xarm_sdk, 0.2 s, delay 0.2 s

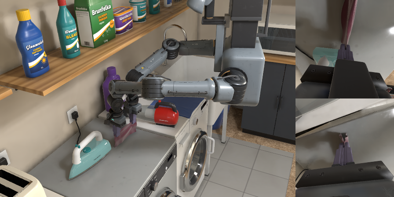R 562 46 87, 7 -3 -100, -91 40 -8, 2. L 617 178 87, 8 -3 -100, -92 39 -8, 3. Base. Camera 119 1432 1042, 21 -85 -49, -98 -21 -5
right.set_servo_cartesian([562.2, 45.9, 87.3, -175.6, -0.1, -113.5])
right.set_gripper_position(22)
left.set_servo_cartesian([616.8, 178.3, 87.4, -175.3, 0.3, -113.3])
left.set_gripper_position(23)
base.move(0.0, 0.0, 0.0)

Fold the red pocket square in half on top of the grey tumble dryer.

right.set_servo_cartesian([526.9, 60.9, 58.9, -166.5, 0.1, -113.5])
right.set_gripper_position(29)
left.set_servo_cartesian([581.4, 193.6, 58.5, -165.8, -0.2, -113.3])
left.set_gripper_position(30)
